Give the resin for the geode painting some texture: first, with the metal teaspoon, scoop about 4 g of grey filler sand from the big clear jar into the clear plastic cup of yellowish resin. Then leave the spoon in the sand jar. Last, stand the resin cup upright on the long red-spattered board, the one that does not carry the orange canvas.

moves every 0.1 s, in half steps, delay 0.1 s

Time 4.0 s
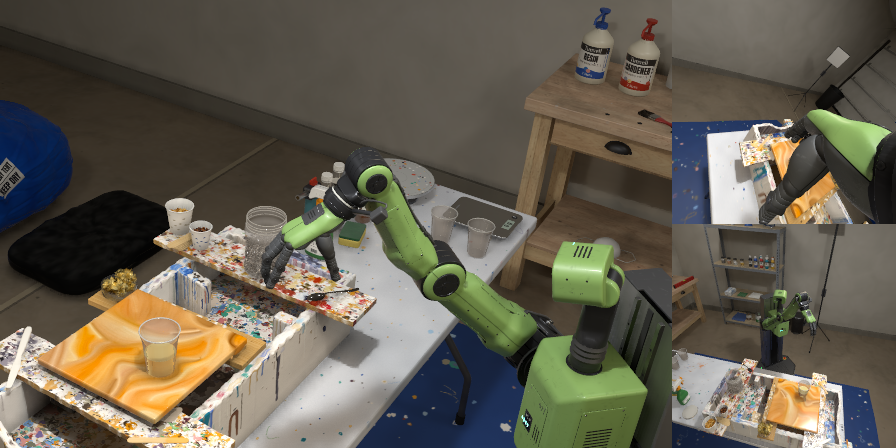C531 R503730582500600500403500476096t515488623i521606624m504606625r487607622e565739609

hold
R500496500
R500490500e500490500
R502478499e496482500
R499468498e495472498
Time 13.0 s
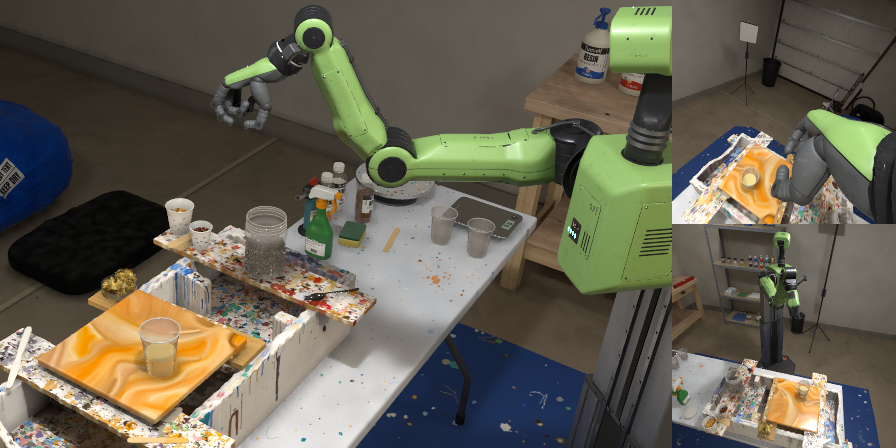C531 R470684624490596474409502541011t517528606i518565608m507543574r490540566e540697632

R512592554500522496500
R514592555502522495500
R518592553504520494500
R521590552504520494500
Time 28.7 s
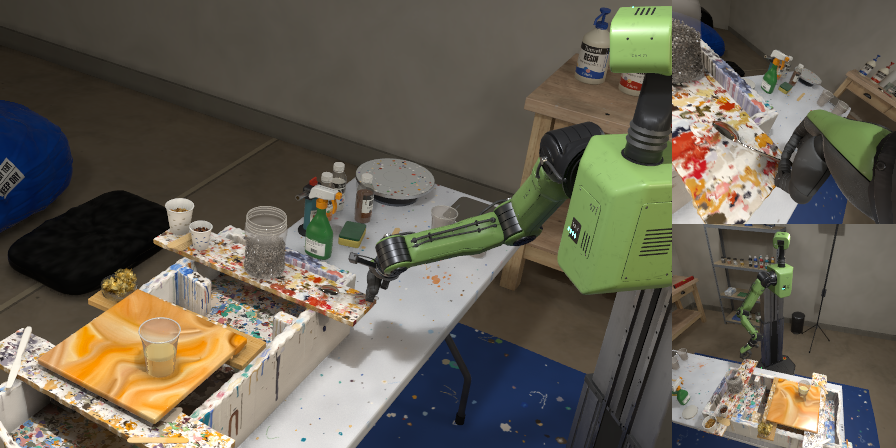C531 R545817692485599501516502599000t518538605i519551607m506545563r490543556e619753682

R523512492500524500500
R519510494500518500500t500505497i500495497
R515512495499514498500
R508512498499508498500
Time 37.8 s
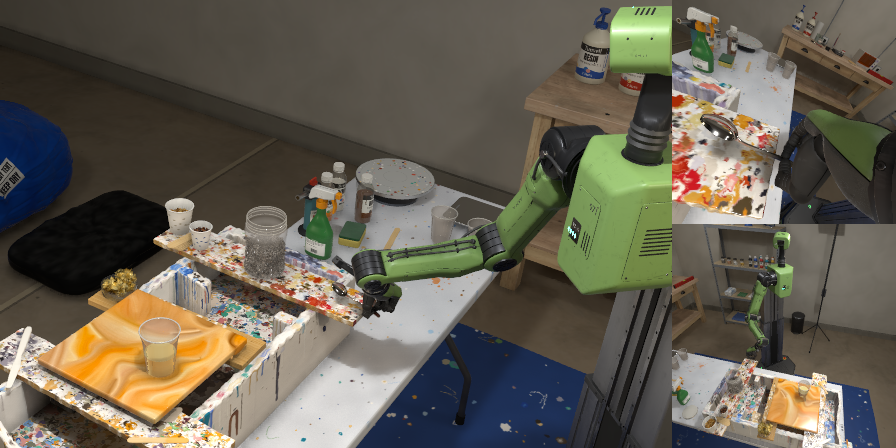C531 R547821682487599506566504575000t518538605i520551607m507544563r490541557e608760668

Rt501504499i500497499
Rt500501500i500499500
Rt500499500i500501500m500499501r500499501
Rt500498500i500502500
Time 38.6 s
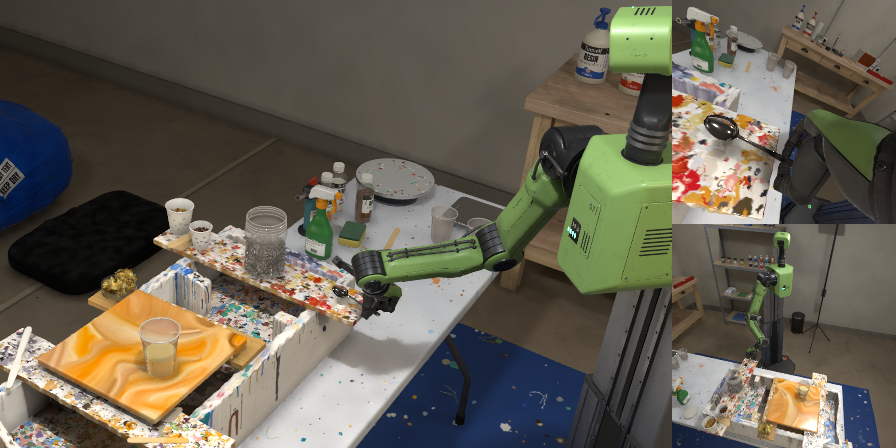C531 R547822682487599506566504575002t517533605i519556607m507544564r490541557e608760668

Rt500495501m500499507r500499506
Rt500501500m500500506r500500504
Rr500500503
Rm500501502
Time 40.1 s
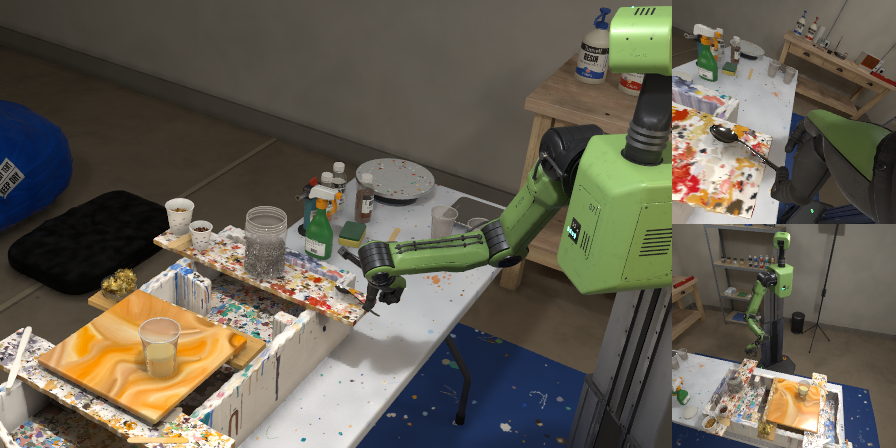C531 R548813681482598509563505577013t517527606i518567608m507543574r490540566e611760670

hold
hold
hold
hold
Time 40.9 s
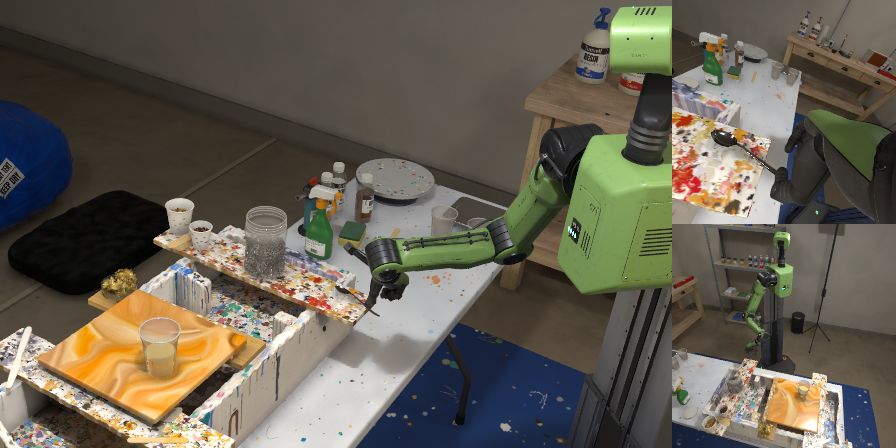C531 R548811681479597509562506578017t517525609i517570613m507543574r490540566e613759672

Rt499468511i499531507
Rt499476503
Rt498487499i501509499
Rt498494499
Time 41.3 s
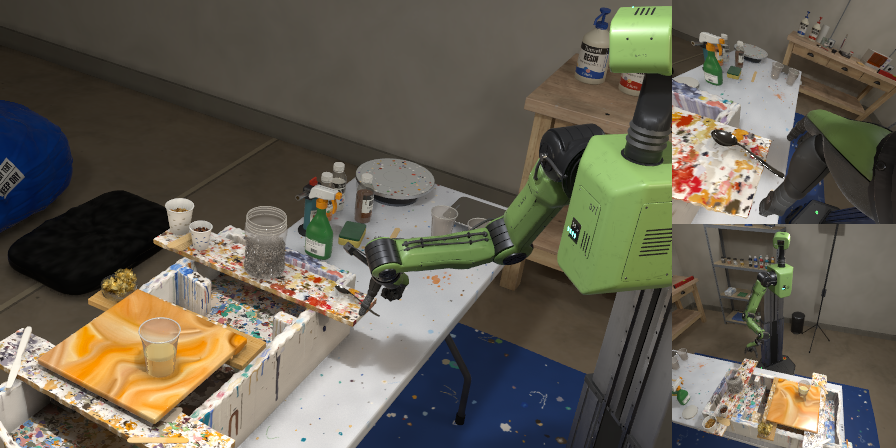C531 R548811681479597509562506578067t517492624i515604624m507543574r490540566e613759672

hold
Rt500503501i500498501
R495496502500490500500t500515501i500490502
R486490508500478500500t500512501i500489502
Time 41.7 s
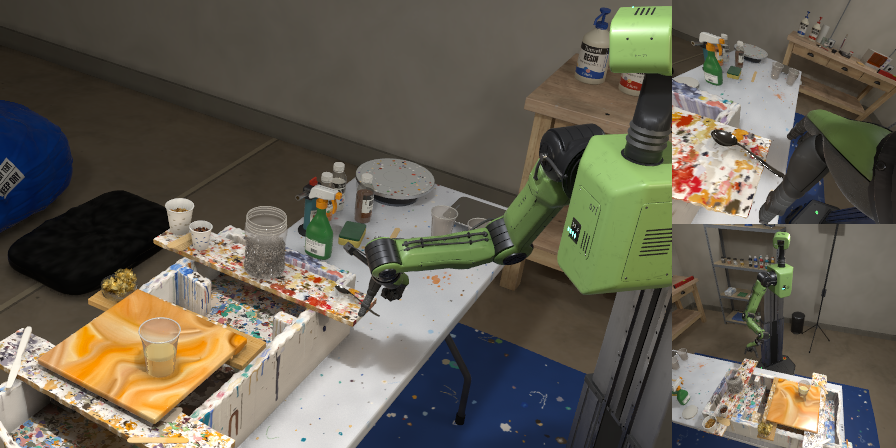C531 R548811681479597508560506580064t515494624i515602625m507543574r490540566e614759673

R478484514499464498500t500512500i500488501
R471482518501450497500t500511500i500489500
R473482517502442495500t500513500i500489500
R477484513504442494500t500513500i500490500
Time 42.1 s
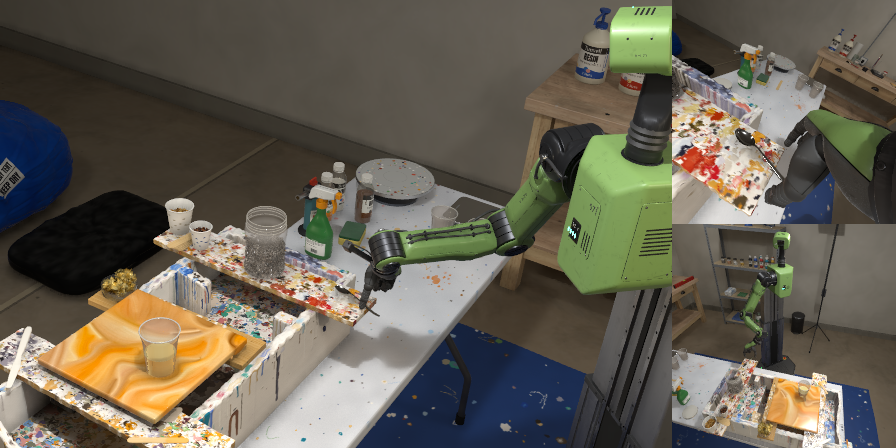C531 R543808684479598502535505593043t515508625i515588626m507543574r490540566e615756677

R482486508505442491500t500511500i500489500
R486490504507442490500t500509500i500489500
R492494502508442488500t500508500i500488500
R496496500508442488500t500499499i500497499
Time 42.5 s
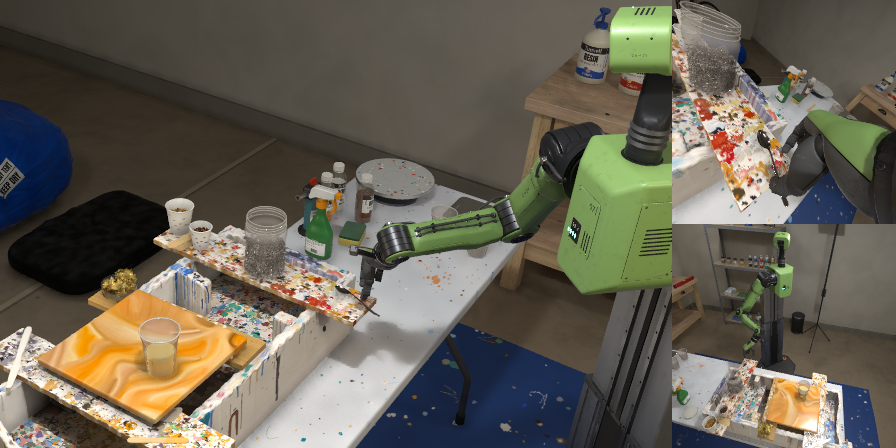C531 R540805685486599498493501600022t515521625i515574626m507543574r490540566e618752684

R497498499509444487500t501510498i501487497m500500498r500501499
R501500497509444487500t500503500i500496500m499500500r500501500
R503502497511444486500r500500501
R505504496513444485500t500502500i500498500m500500501r500500501
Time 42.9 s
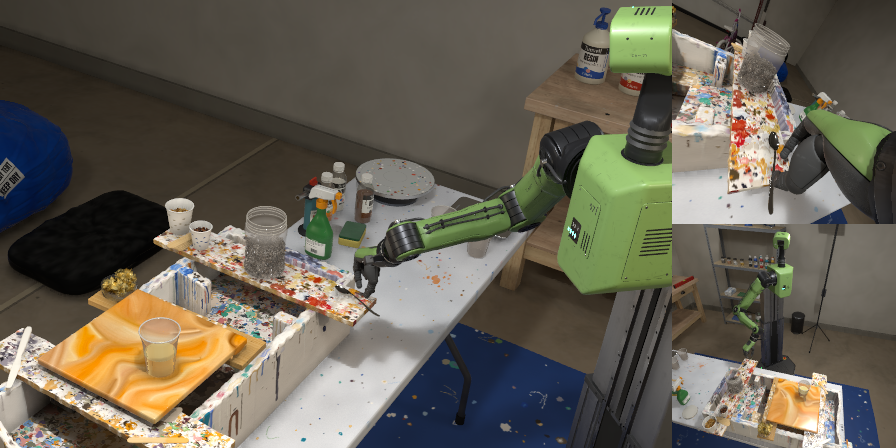C531 R540805685496600502453496588012t515527624i516565625m506543573r490541565e622748689

R505504496514446487500t501516496i502485495m500500498r500500498
R504504494514446487500t499500500i500501500m500501501r499500500
R506504493516444486500t499495501i499506502r500500501
R506502493517444488500r500500501
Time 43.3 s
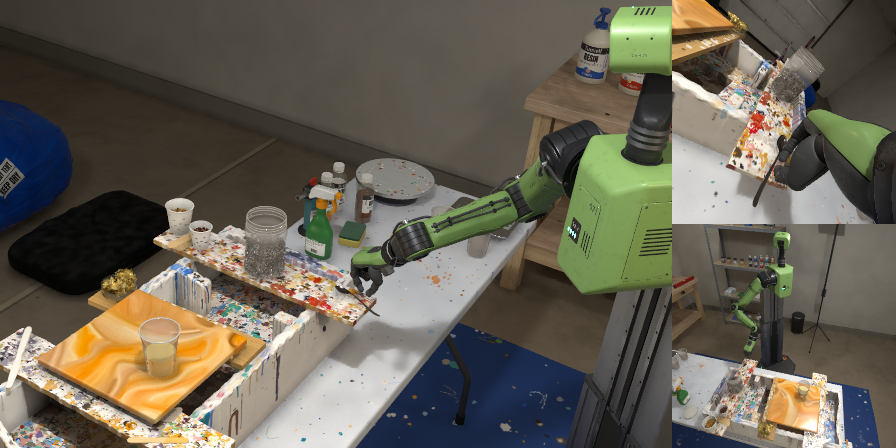C531 R541806685504599513421495562005t515533623i516561624m506544574r490540565e625744693

R506502493517446490500t500497501
R506504493517446490500
R506504493519444489500
R503502492520446491500
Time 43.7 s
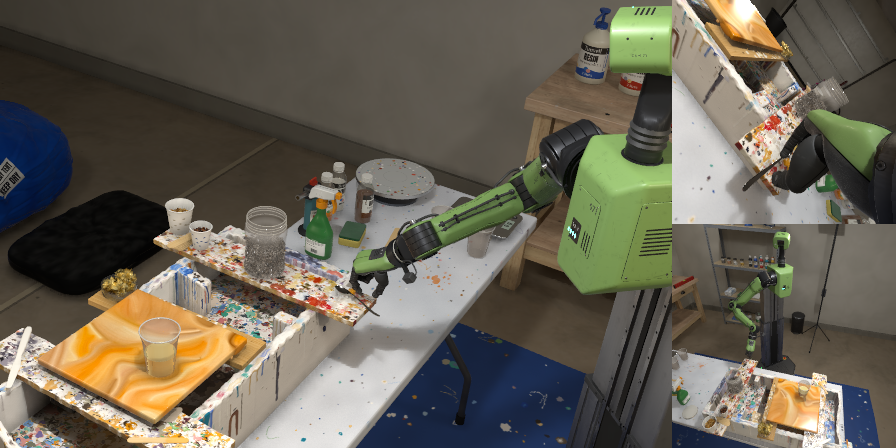C531 R542806684503595530402497519013t515527625i515566626m506544575r490540566e629739698

R503500492521446493500
R503500492522446494500
R503500492522446494500
R501500493523446496500
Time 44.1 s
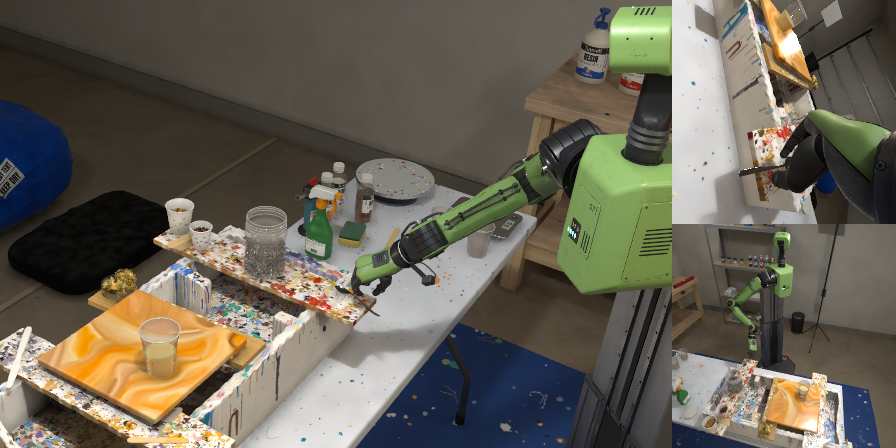C531 R542806683494590542401501484013t515527625i515566626m506544575r490540566e630736700

R500498491522446499500
R500498491522446499500
R498496492524446500500
R499496494525446502500
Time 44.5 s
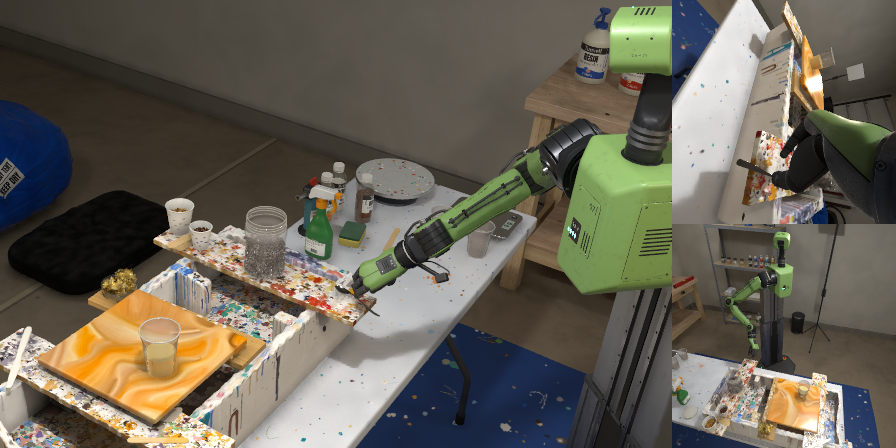C531 R541805682473581552418509443013t515527625i515566626m506544575r490540566e631731703

R497496493526448504500
R497496493526448504500
R498494492525448506500
R498494492526448508500
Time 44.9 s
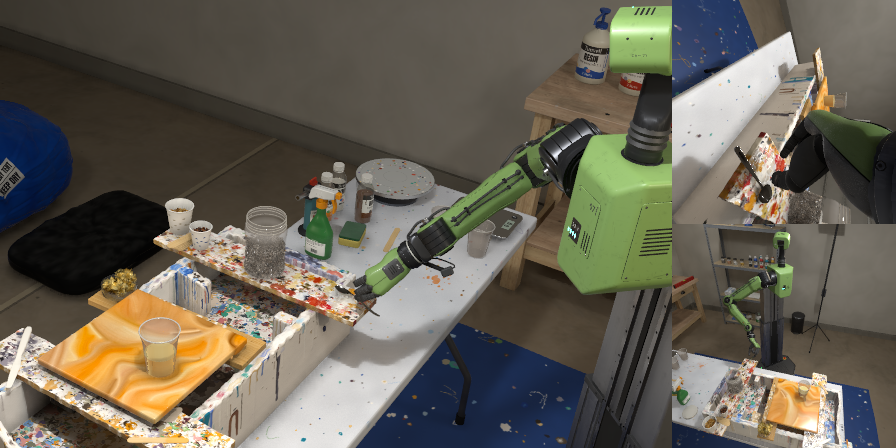C531 R540804680450570551445520419013t515527625i515566626m506544575r490540566e631727706

R497494493527448510500
R497494493527448512500
R497492493527450512500
R499492494528450514500
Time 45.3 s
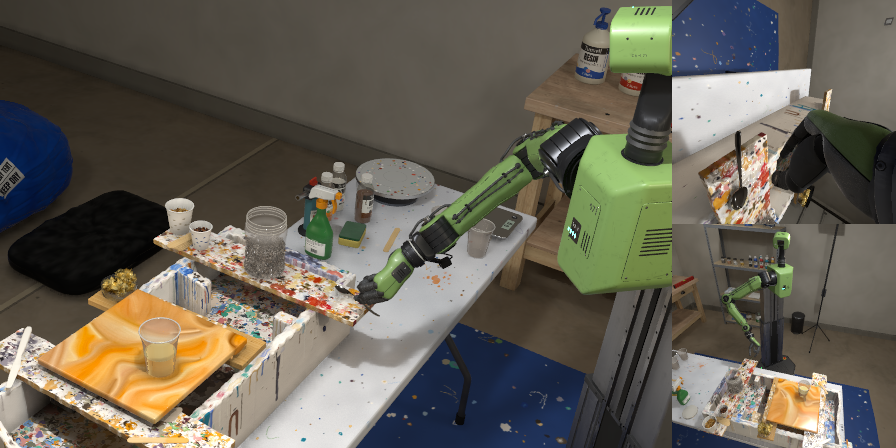C531 R538802678429557542472532409013t515527625i515566626m506544575r490540566e630724707

R499492494529450515500
R499492494528452518500
R500492496528452518500
R502490495529452520500
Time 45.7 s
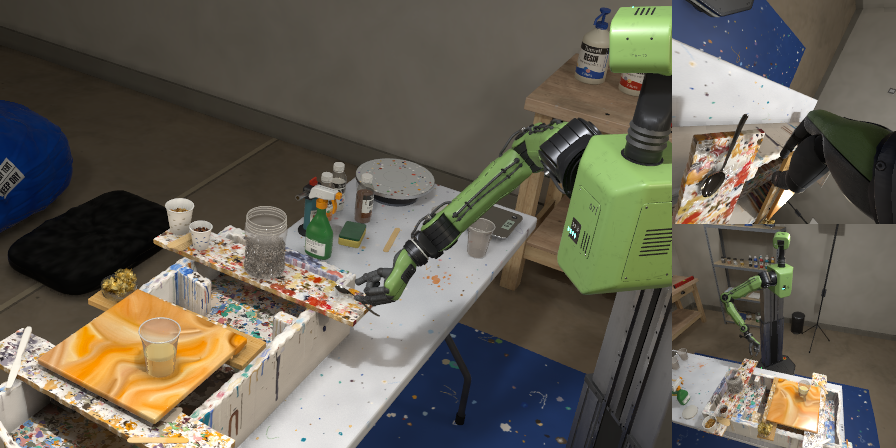C531 R537800676411540523500549413013t515527625i515566626m506544575r490540566e629720709

R503490497528454522500
R504492498528454522500
R507492501529454524500
R510492502530456526500
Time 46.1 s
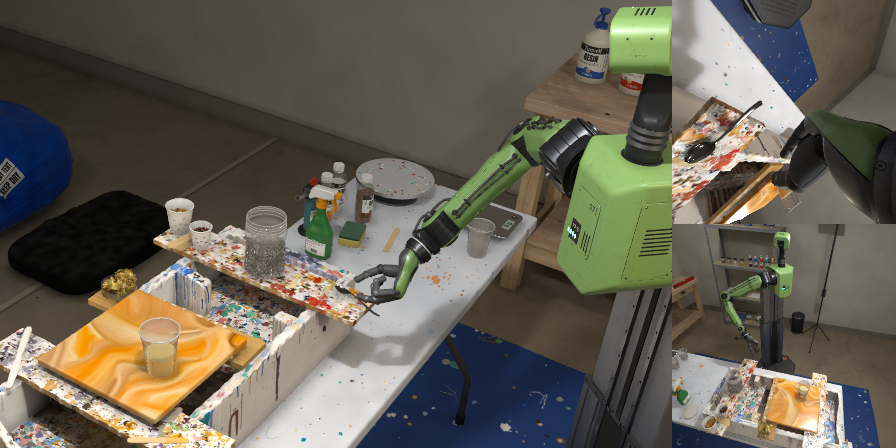C531 R538797675403523497518567428013t515527625i515566626m506544575r490540566e628717711

R516496506528458527500
R520498511530460526500
R527504516529460524500
R535508524531462523500
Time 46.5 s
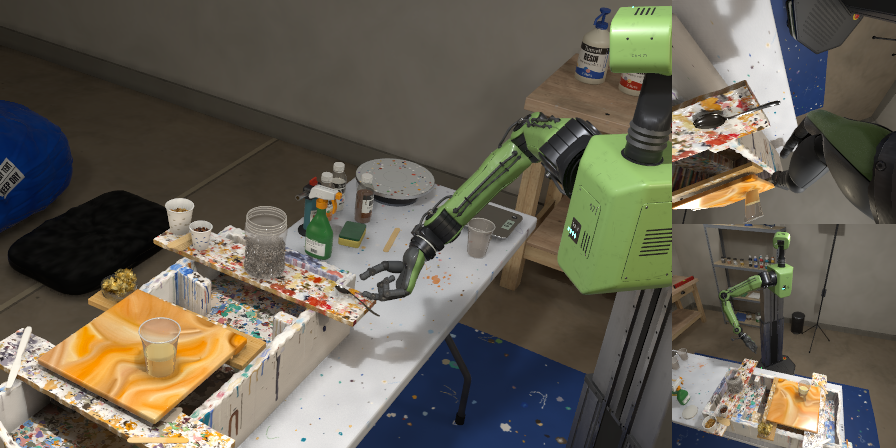C531 R541796675405507470522584451013t515527625i515566626m506544575r490540566e628715711

R543514531531466523500
R552518536530468522500
R550518532525472517500
R540512526521478512500
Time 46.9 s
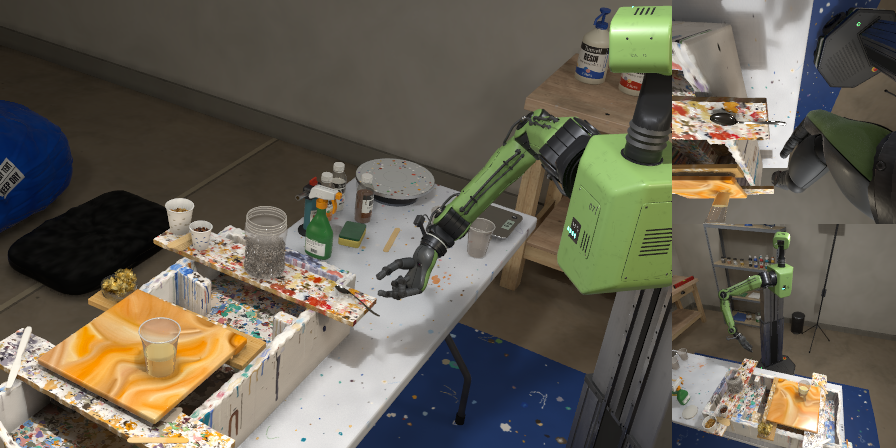C531 R553799682416501446516596478013t515527625i515566626m506544575r490540566e631713712

R523508516512488508500
hold
R502500499
hold
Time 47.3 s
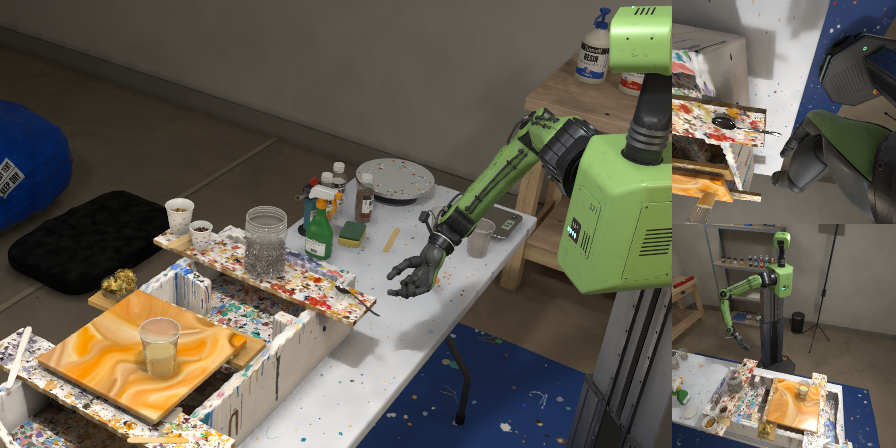C531 R556800684419502441514598484013t515527625i515566626m506544575r490540566e632713712

hold
R500506500e498506501
R500520500e498520501
R500536500e500536500
R497550499e504546498
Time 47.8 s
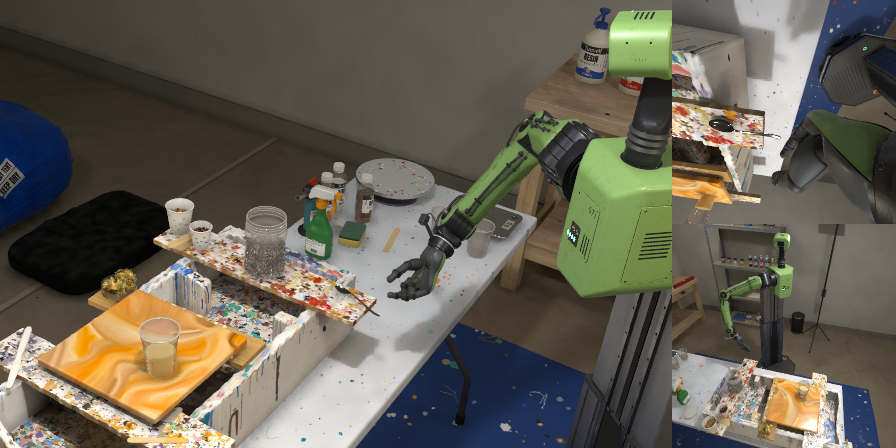C531 R556804684419502441514598484013t515527625i515566626m506544575r490540566e632717712

R497558499e505552498
R497554499500498500500e504550498
R499552498e502546499
R497546499e498542501
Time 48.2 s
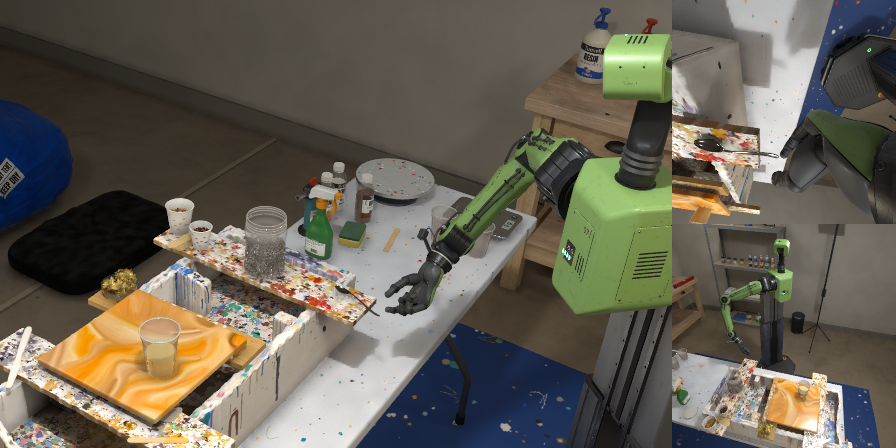C531 R556815684418502442513598485013t515527625i515566626m506544575r490540566e632727712

R497534499e493534503
R498516501
hold
hold
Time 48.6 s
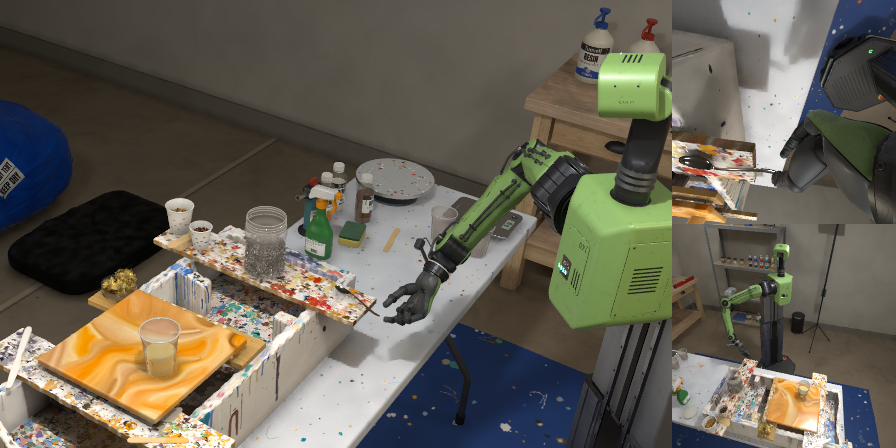C531 R556820684419502441514598484013t515527625i515566626m506544575r490540566e631732712

hold
hold
R492500493502502499500
R483500488503504501500
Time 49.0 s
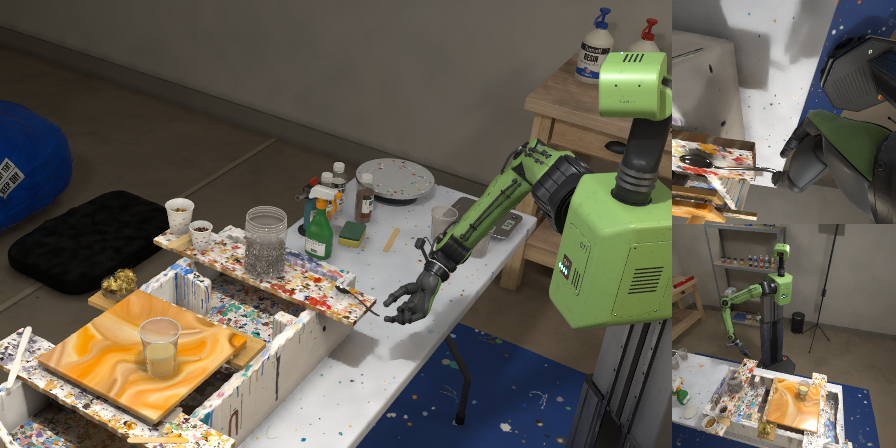C531 R555819684419502442514598484013t515527625i515566626m506544575r490540566e631732712

R479500483503506501500
R482500484503508501500
R484500485504506500500
R489500490504506500500
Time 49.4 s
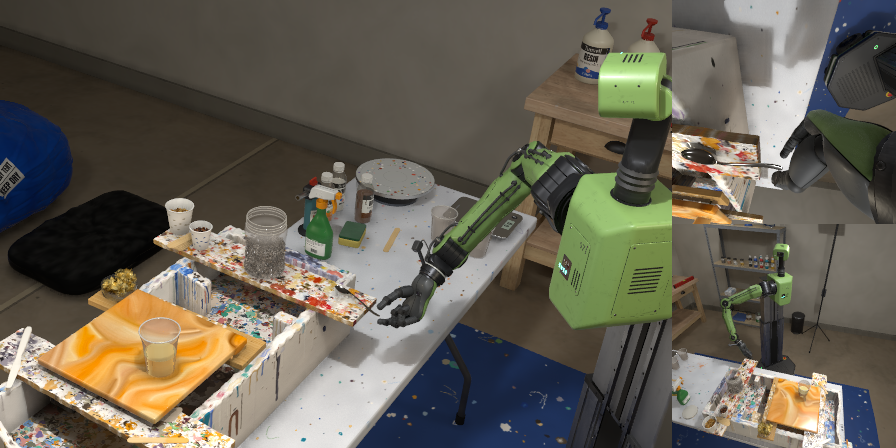C531 R551819681416503446513598486013t515527625i515566626m506544575r490540566e632733712

R490500493
R493500494500504500500
hold
hold
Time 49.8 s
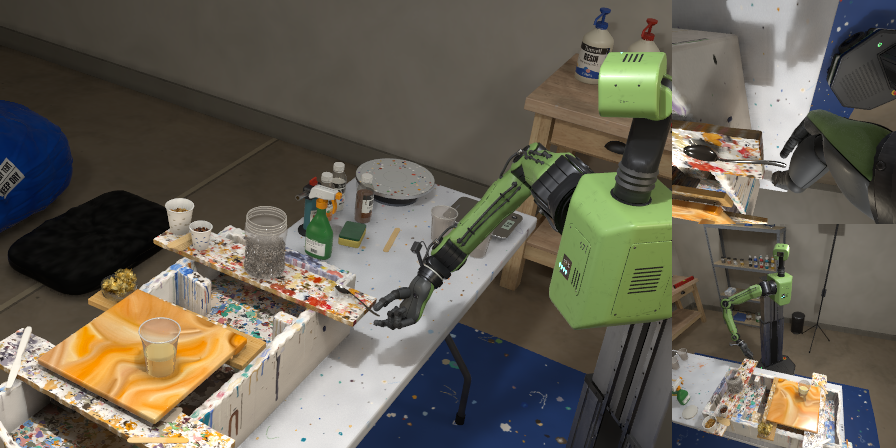C531 R550819680415503448512598487013t515527625i515566626m506544575r490540566e632734711

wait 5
Rt500507500i500494500
hold
R500500500t500506500i500493500
Rt500505500i500494500
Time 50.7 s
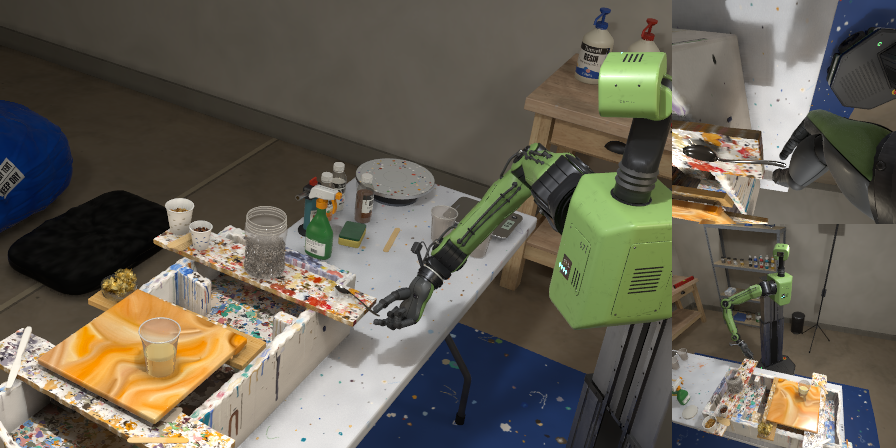C531 R550819680415503448512598487006t515532625i515561626m506544575r490540566e632734711

Rt500505500i501494500
Rt500505500i501493500
Rt500505499i501494499
Rt500502499i500497499
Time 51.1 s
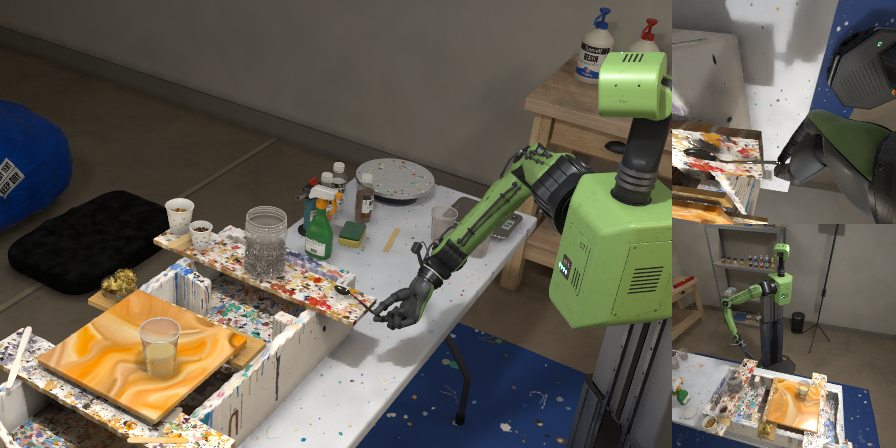C531 R550819680415503448512598487000t515538625i516554626m506544575r490540566e632734711

Rt501514495i502486495m500499498r500500499
Rt503526488i505475487m500500497r500500497
Rt505534482i507467480m500500497
Rm500500497r500500497
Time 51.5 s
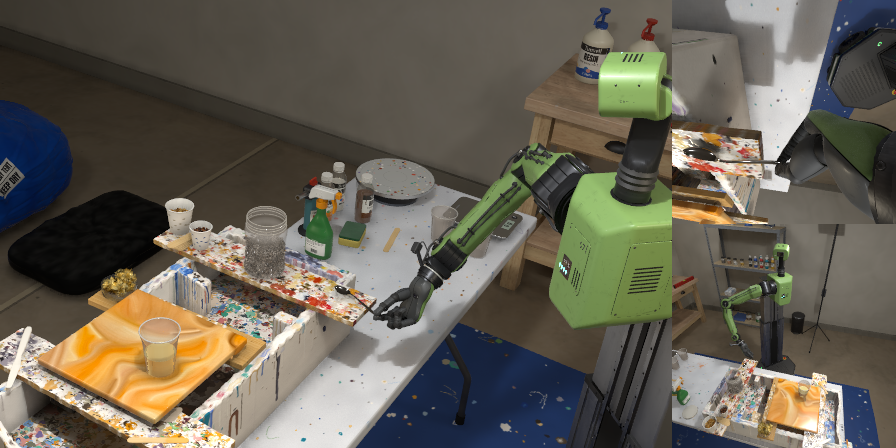C531 R550819680415503448512598487000t514540624i517551625m506544572r490540564e632734711

Rm500500497r500500497
R500498500500498500500m500500497
R500494500500494500500m500500497r500500497
R498490501500490500500
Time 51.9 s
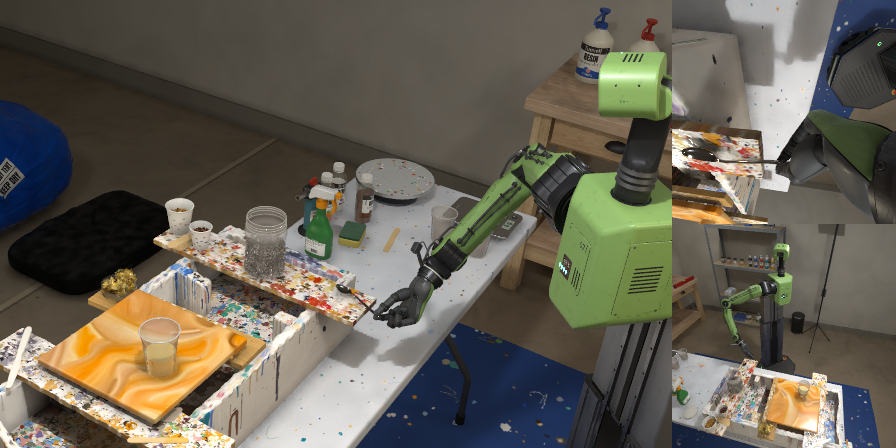C531 R550819680415503447512598487000t514541624i517551625m506544569r490540561e632734711

R499486503500486500500t506532483m500500497r500501497
R497480503500480500500
R497474503500476500500m500500497r500501498
R495470504498472501500
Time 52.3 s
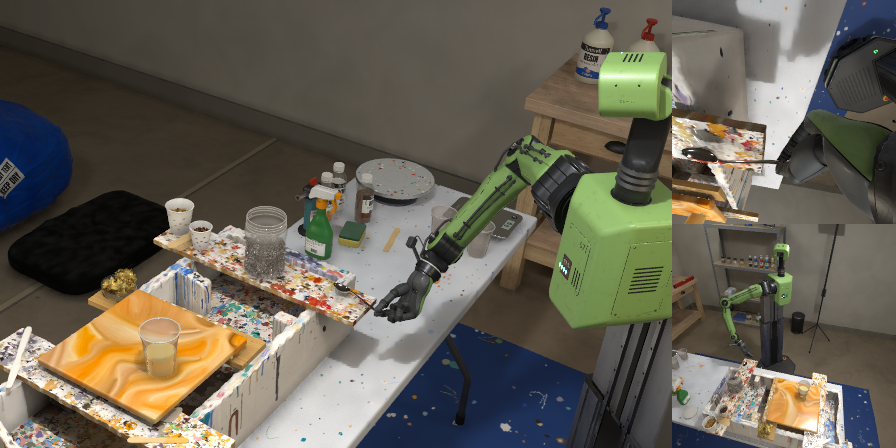C531 R550816680421504439514598488000t514541624i517551625m506544566r490541558e627729713

R495466504498470501500m500501498r500501499
R495468502498470501500
R496470502498472501500
R498476501498480501500
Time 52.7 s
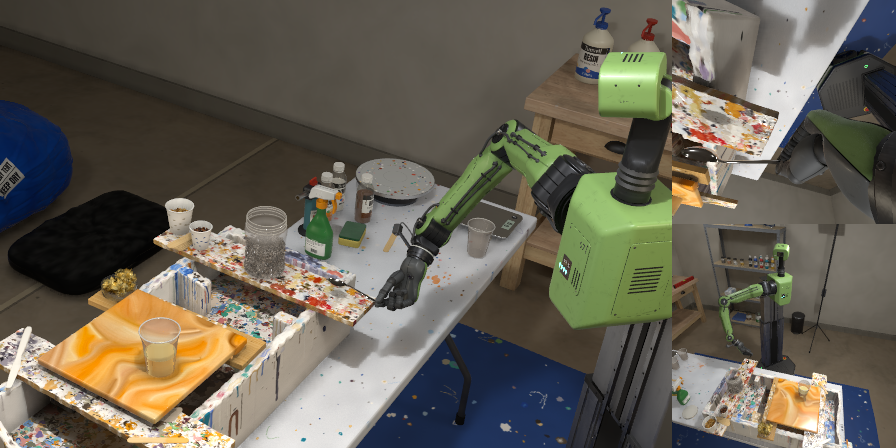C531 R549810680435503424516598490000t514541624i517551625m506545563r490542556e617722715

hold
hold
R502498499
hold
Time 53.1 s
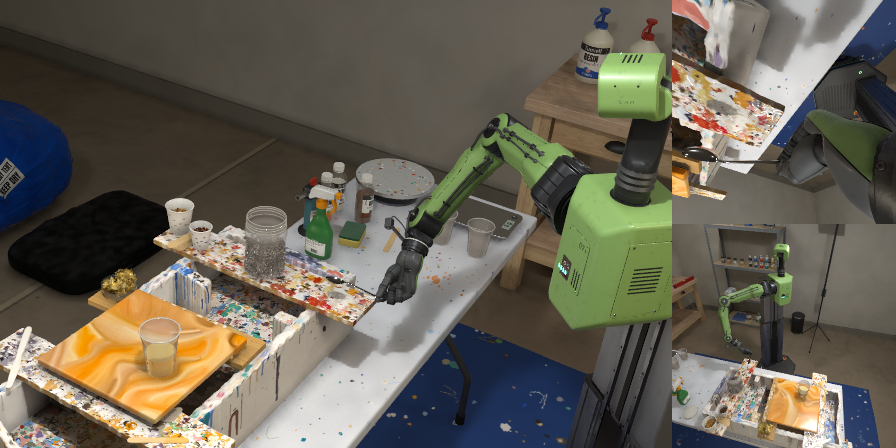C531 R549807680443502418517598491000t514541624i517551625m506545563r490543556e613719715

R492496506501502502500
R476492520501504502500
R459484536501508502500
R445474554501512502500
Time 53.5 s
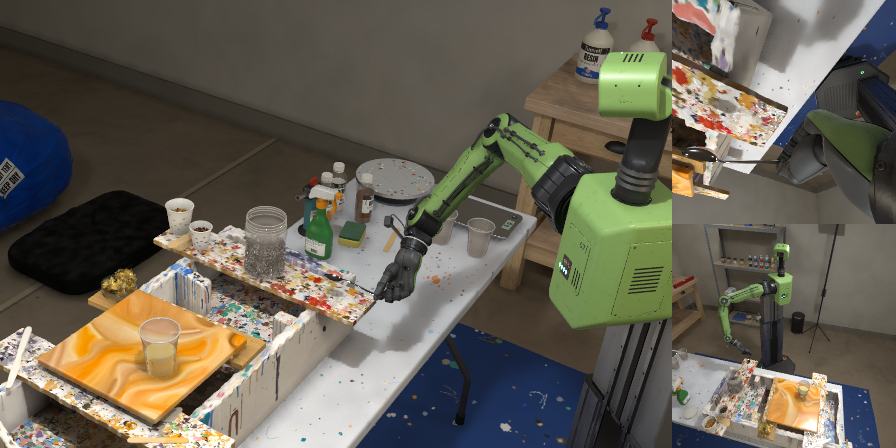C531 R546805683441502420516598491000t514541624i517551625m506545563r490543556e612719715

R438470566501516502500
R439470574503520501500
R447472577503524501500
R456476582502528499500
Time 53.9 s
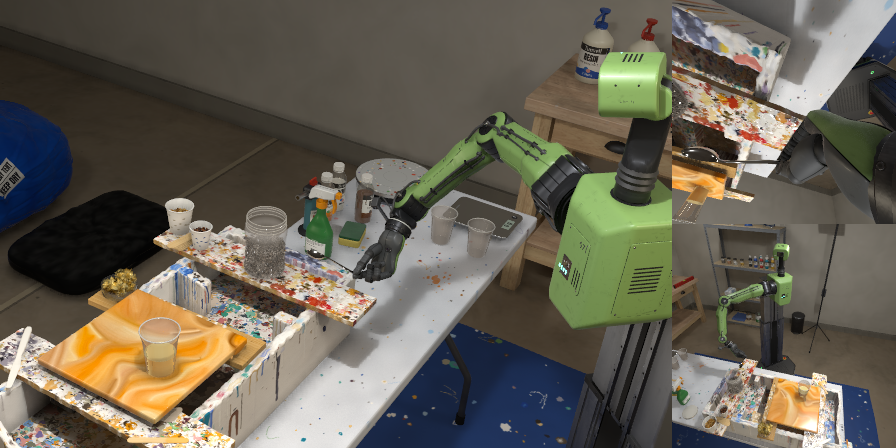C531 R533799697431503428514599491000t514541624i517551625m506545563r490543556e609718715

R456476582503530501500
R448468574502530505500
R439458559502526508500
R432450540500524509500t507532483r500501499
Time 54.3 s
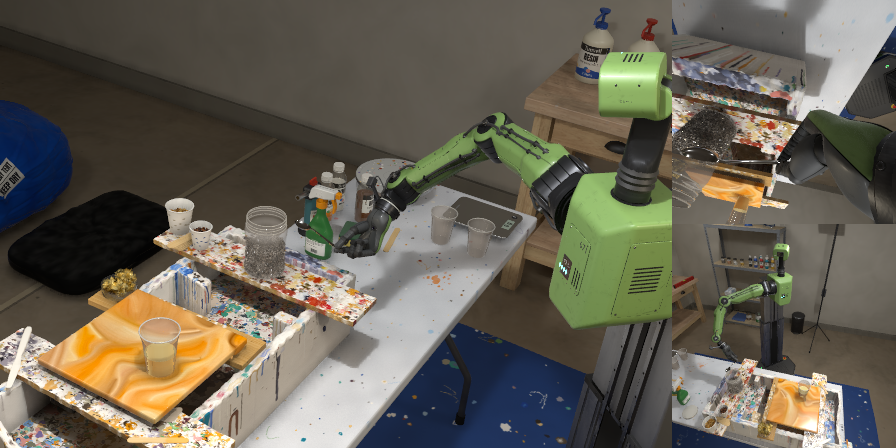C531 R524794713419503441511599490000t514541624i517551625m506545563r490543556e608719714

R428444515497518512500
R427440489493512514500
R431440464487510515500
R436446446482508513500
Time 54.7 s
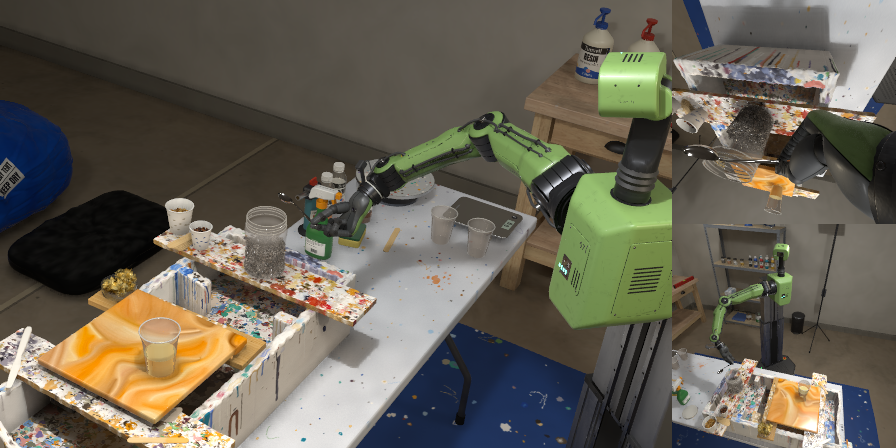C531 R507780716412493454500599485000t515541624i517551625m506545563r490543555e604717714

R442454441479512512500
R446462444476518511500
R452470454474524510500
R459476468475528507500
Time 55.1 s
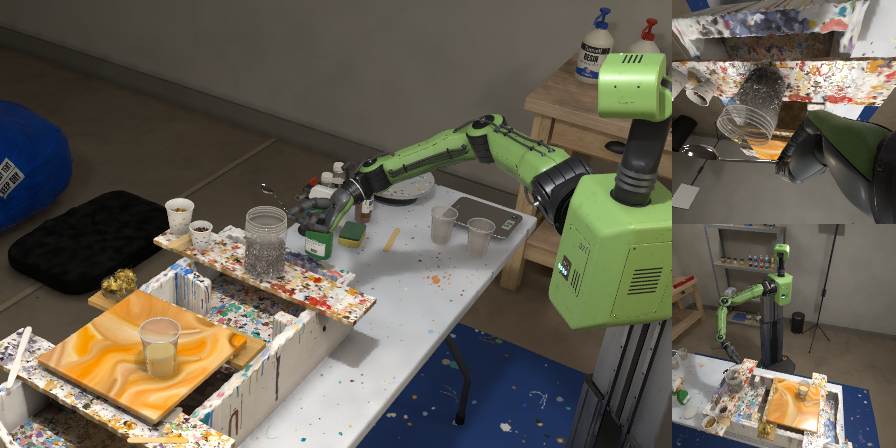C531 R496771706409481463491596472000t515541624i517551625m506545563r490543555e604720713

R463480482477530506500
R465482492477530508500
R469484499477530508500
R470484503477530506500
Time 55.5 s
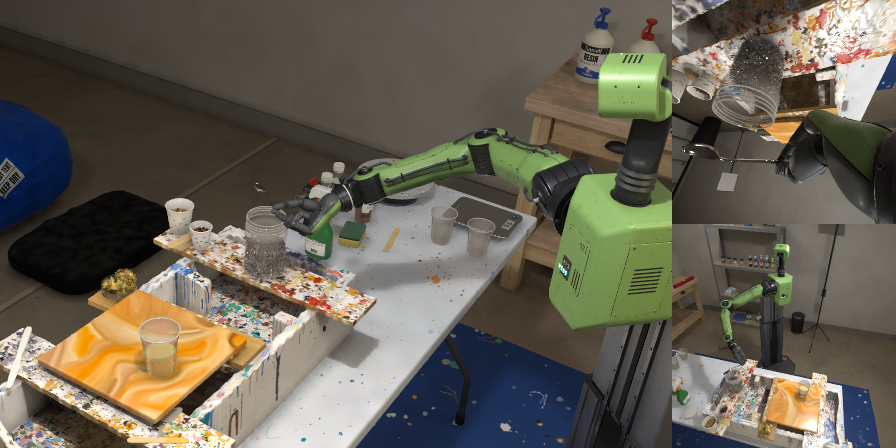C531 R487766702405471487479588458000t515541624i517551625m506545563r490543555e605728712

R471484504477530506500
R473482508477530506500
R474482510477530506500
R475482512477530506500
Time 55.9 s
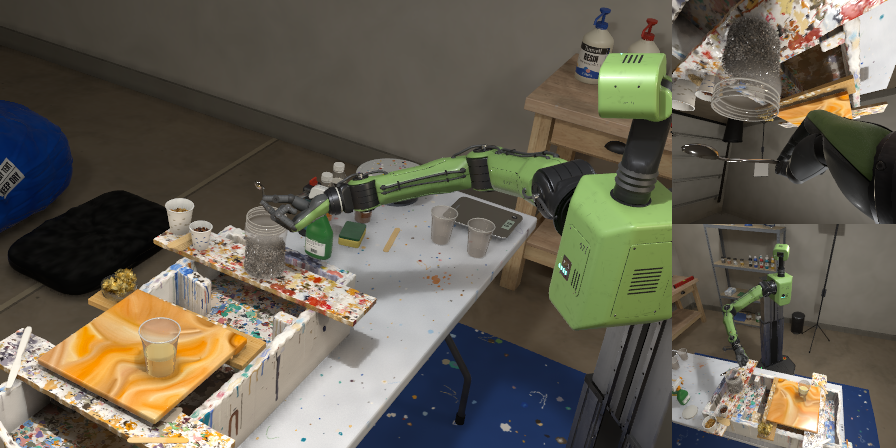C531 R481763704406467514465579450000t515541624i517551625m506545563r490543555e604736708

R474482510476528505500
R474482510476528505500
R475478512474528505500
R475478512474528505500
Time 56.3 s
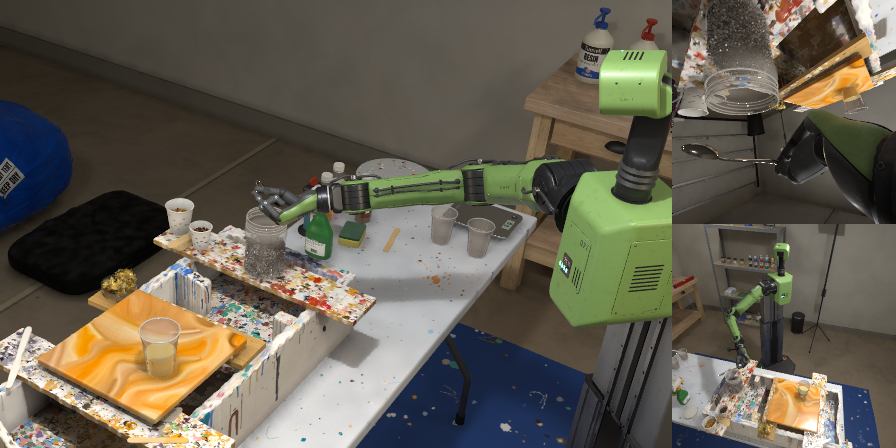C531 R476759708413469539451568445000t515541624i517551625m506545563r490543555e601743703

R475478512474528505500
R476478509474528505500
R476476509474526505500
R476476509474526505500
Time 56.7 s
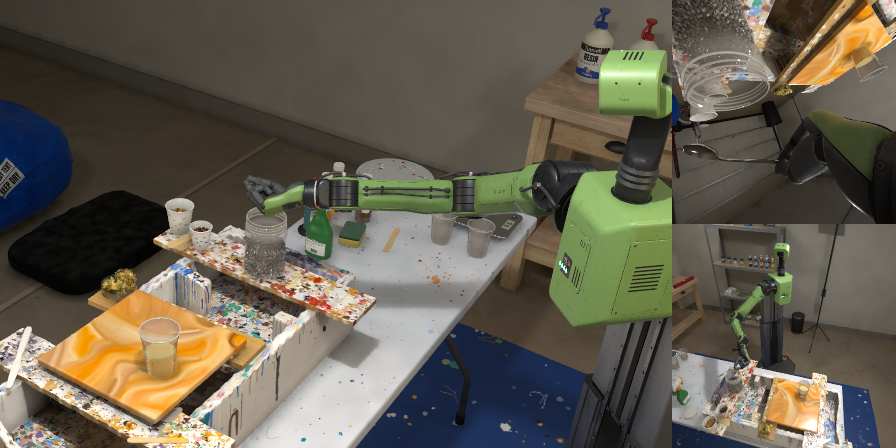C531 R470754711426477564436554445000t515541624i517551625m506545563r490543555e592750696

R477476508473526504500
R479474503472526502500
R481476502472526502500
R482478499471524500500
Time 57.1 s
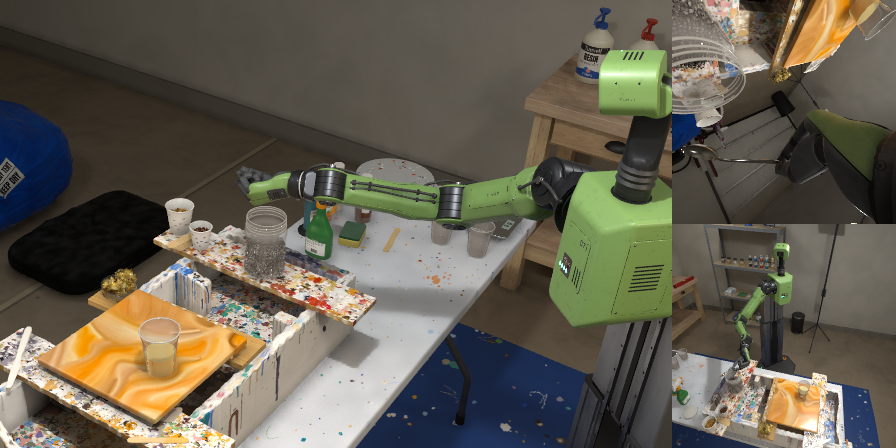C531 R466750713438489578426543448000t515541624i517551625m506545563r490543555e585751690

R483480497470524501500
R483482492469522499500
R486490489470522496500t508532483
R489496481470520492500
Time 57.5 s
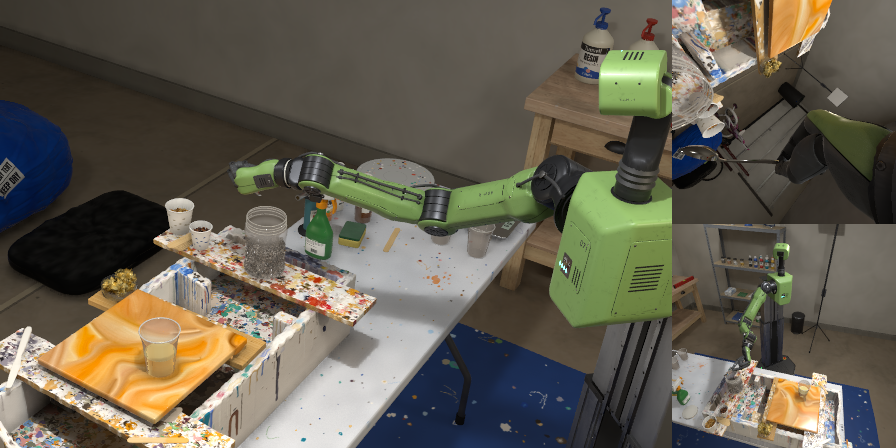C531 R463747713454511588417531453000t515541624i517551625m506545563r490543555e572750681

R492502477473518493500
R493502479478514495500
R496502486487508495500
R499500494
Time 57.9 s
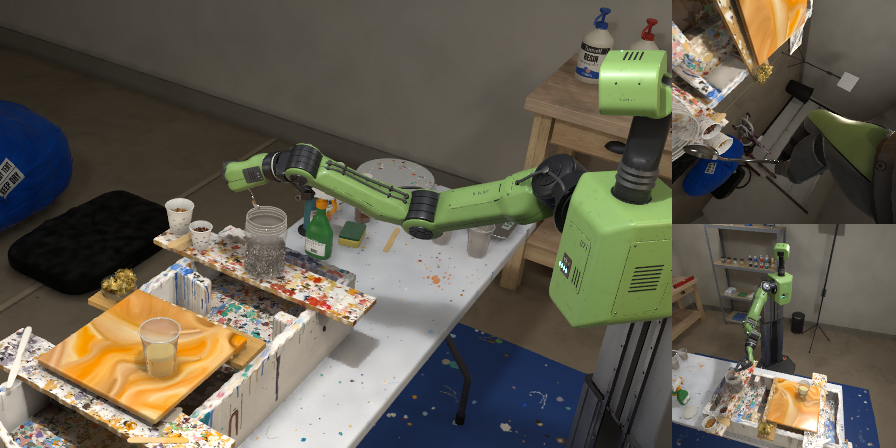C531 R461748709465528589414527457000t516541624i517551625m506545563r490543555e567748676

hold
R502500499500500500500
hold
R501506502
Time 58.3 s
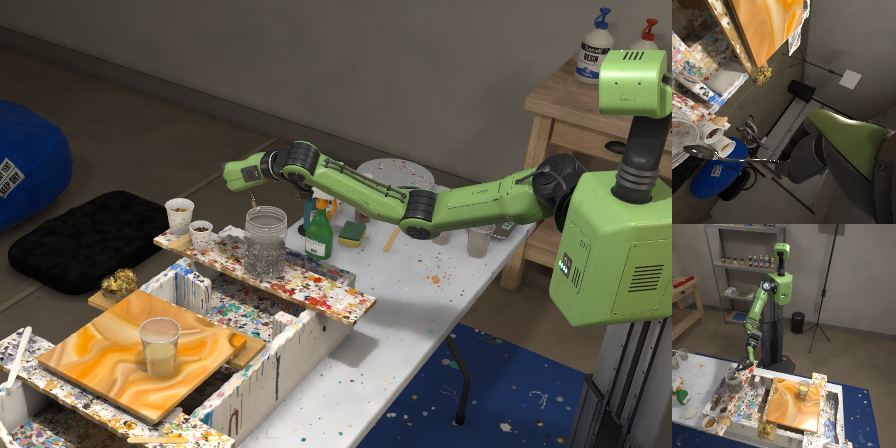C531 R461748708466531589414528458000t516541624i517551625m506545563r490543555e566748675

R503516507
R508532512500502500500
R513548514
R517560512
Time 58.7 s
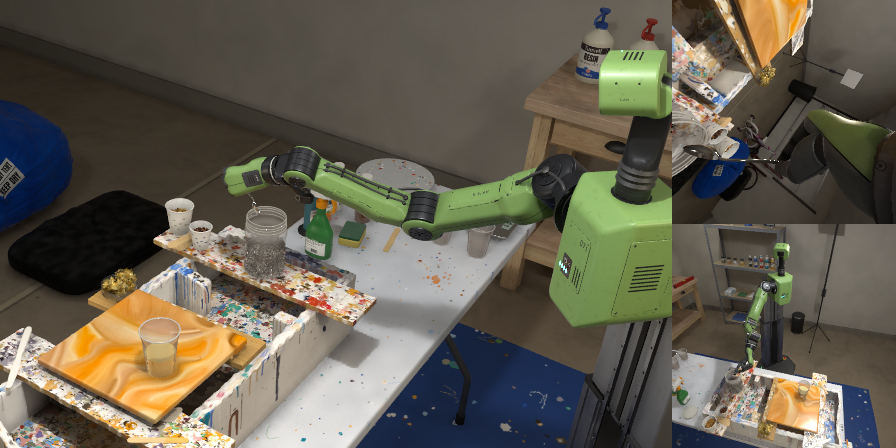C531 R462753710467531589413527458000t516541624i517551625m506545563r490543555e567749675

R518562510498500501500
R519558507
R520556506
R520550506500498500500
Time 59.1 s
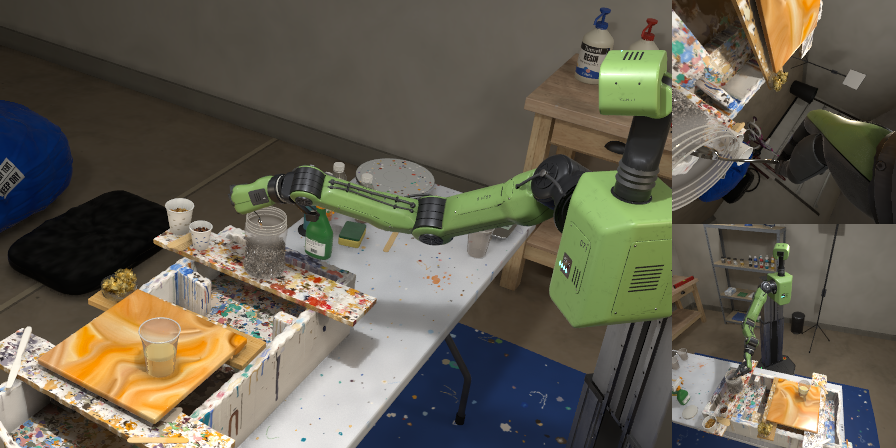C531 R467767713466532588414527457000t516541624i517551625m506545563r490543555e575754679

R518538505
R515530504498500501500
R515528504
R518526505499502498500
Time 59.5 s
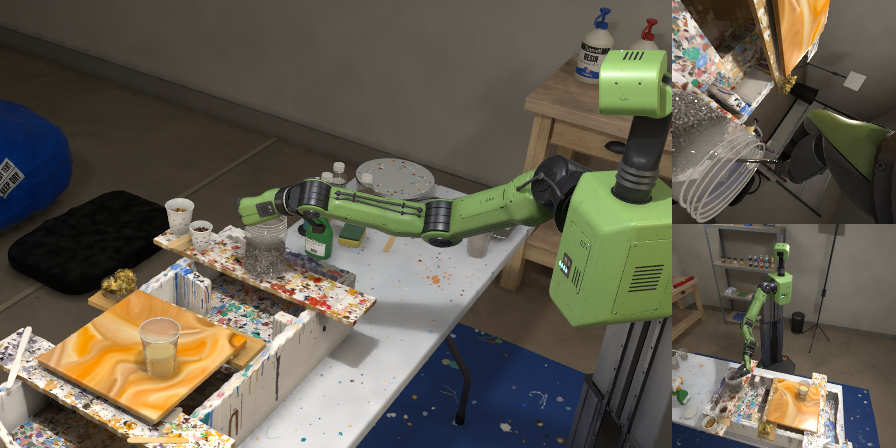C531 R471775714466533588414526456000t516541624i517551625m506545563r490543555e579756681

R519518507500504496500
R511512506505504487500
R497506499510502478500
R484504490513498470500
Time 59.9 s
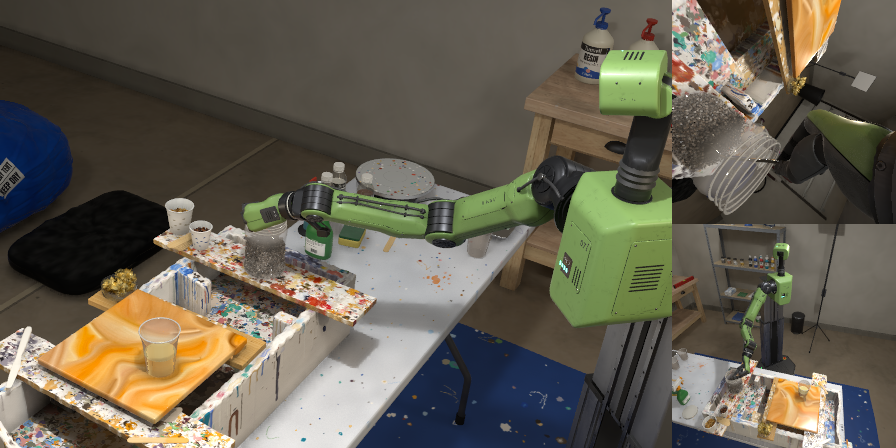C531 R473777715470533590416535459000t516540624i517551625m506545563r490543555e578756680

R478504486514492467500
R477500484514490469500
R482494484513488470500
R483490481512486473500
